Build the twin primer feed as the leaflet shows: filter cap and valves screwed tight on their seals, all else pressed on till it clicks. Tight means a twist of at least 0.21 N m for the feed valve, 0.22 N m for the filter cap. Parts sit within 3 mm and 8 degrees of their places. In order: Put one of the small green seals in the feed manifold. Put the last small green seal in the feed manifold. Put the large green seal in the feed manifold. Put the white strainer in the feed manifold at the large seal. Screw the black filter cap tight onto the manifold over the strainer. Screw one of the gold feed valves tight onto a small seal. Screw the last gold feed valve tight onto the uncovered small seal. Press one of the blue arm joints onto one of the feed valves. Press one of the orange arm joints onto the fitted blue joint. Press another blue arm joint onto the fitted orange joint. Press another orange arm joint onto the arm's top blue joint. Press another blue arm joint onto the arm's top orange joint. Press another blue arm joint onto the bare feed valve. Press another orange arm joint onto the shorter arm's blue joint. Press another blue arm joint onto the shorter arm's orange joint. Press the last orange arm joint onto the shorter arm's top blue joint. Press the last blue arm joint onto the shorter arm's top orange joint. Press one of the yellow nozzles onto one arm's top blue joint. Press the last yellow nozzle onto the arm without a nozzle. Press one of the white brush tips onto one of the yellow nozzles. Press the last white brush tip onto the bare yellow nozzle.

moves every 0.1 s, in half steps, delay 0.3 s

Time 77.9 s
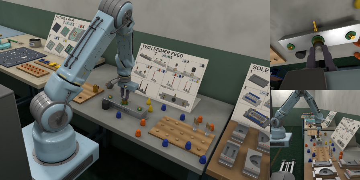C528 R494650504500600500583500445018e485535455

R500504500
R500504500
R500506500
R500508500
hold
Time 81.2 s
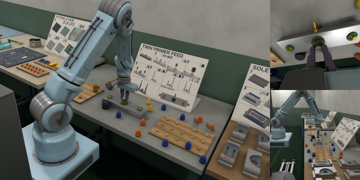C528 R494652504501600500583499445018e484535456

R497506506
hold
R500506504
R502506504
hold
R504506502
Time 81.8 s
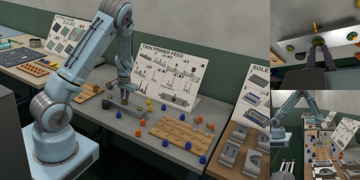C528 R494652504501600499583499444018e484536456

R504506498
R502506498
R500506496
R501506494
R499506492
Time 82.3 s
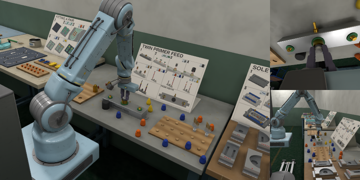C528 R495652504500600500583500445018e485536456

R497506494
hold
R494506495
R492506495
R492506497
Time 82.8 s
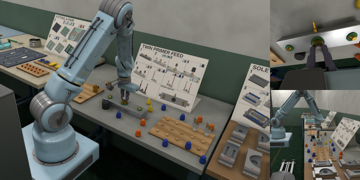C528 R495652504501600501583500445018e485535455

R492506499
R492508499
R492508501
R492506501
R494506503
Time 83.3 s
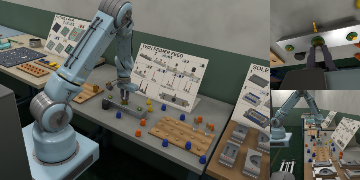C528 R494652504501600500583499445018e484535456

R496506502
hold
hold
hold
R496506502502504502500
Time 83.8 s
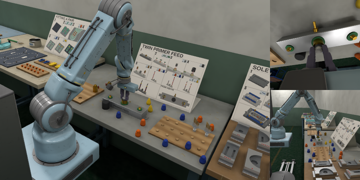C528 R494652504501600500583499445018e484536456

hold
R498506500500500502500
R498506500500494502500
R496506502500494502500
R496506500
R498506500500504500500
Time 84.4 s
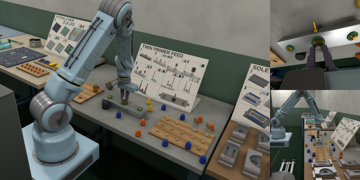C528 R494652504500600500584500445018e484536456

R498506500500508500500
R498506500500504502500
R498506500500496502500
R496506500500492502500
R498506500
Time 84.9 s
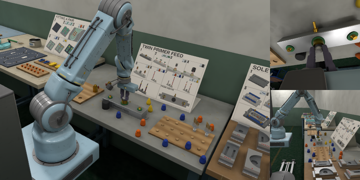C528 R494652504501600500582499443018e484535456

R500506500500504500500
R498506502500508500500
R500506500
R500506500500498502500
R502506500500494502500
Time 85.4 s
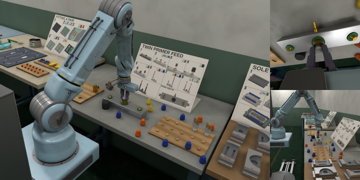C528 R494652504501600500583500444018e484536456

hold
R500506498500502500500
R502506498500506500500
R502506496500506500500
R500506496500500500500
